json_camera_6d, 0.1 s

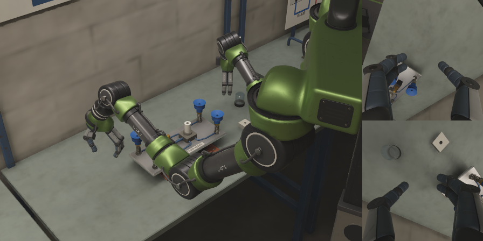R 183 -135 2078, 1 84 54, -4 54 -84, 58, tips 0 -38 146, 12 37 147, -12 37 147. L -246 95 1677, 8 81 58, -95 -11 29, 64, tips 0 41 145, 12 -40 146, -12 -40 146. Base. Camera 1284, -2 -80 -60
{"right": {"position": [0.183, -0.135, 2.078], "rotation": [0.999, 0.012, -0.041, -0.041, 0.539, -0.842], "gripper": 0.058, "thumb": [0.000, -0.038, 0.146], "index": [0.012, 0.037, 0.147], "middle": [-0.012, 0.037, 0.147]}, "left": {"position": [-0.246, 0.095, 1.677], "rotation": [-0.301, 0.578, -0.758, -0.950, -0.112, 0.292], "gripper": 0.064, "thumb": [0.000, 0.041, 0.145], "index": [0.012, -0.040, 0.146], "middle": [-0.012, -0.040, 0.146]}, "base": [0.000, 0.000, 0.000]}

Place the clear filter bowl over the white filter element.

{"right": {"position": [0.224, -0.147, 2.132], "rotation": [0.994, 0.053, -0.097, -0.110, 0.552, -0.827], "gripper": 0.058, "thumb": [0.000, -0.038, 0.146], "index": [0.012, 0.037, 0.147], "middle": [-0.012, 0.037, 0.147]}, "left": {"position": [-0.246, 0.095, 1.677], "rotation": [-0.301, 0.578, -0.758, -0.950, -0.112, 0.292], "gripper": 0.064, "thumb": [0.000, 0.041, 0.145], "index": [0.012, -0.040, 0.146], "middle": [-0.012, -0.040, 0.146]}, "base": [0.000, 0.000, 0.000]}
